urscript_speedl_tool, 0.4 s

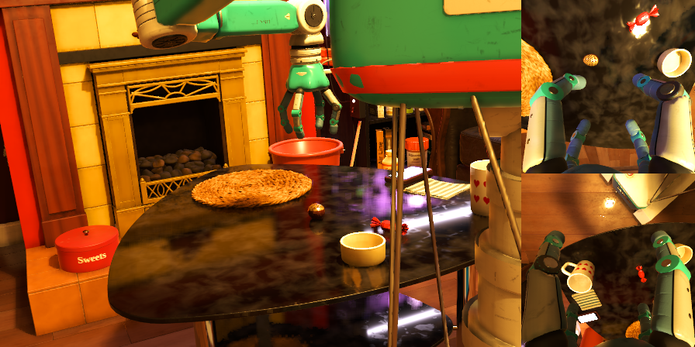R 407 180 1000, 0 100 0, -92 0 39, 126, tips 0 -73 123, 72 0 123, 0 72 123, -72 0 123. L 79 225 1140, 0 100 -1, 88 0 -47, 79, tips 0 48 124, 44 0 124, 0 -44 124, -44 0 124. Camera 436, -2 26 96, 100 8 0

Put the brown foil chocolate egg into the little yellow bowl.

speedl(in_tool([0.000, 0.000, 0.000, 0.00, 0.00, 0.00]), a=5) # right
rq_move(0) # right
set_thumb([0.000, 0.000, 0.000]) # right
set_index([0.000, 0.000, 0.000]) # right
set_middle([0.000, 0.000, 0.000]) # right
set_ring([0.000, 0.000, 0.000]) # right
speedl(in_tool([0.084, -0.034, 0.201, 0.01, 0.00, 0.12]), a=5) # left
rq_move(150) # left
set_thumb([0.000, -0.013, -0.003]) # left
set_index([-0.013, 0.000, -0.003]) # left
set_middle([0.000, 0.013, -0.003]) # left
set_ring([0.013, 0.000, -0.003]) # left
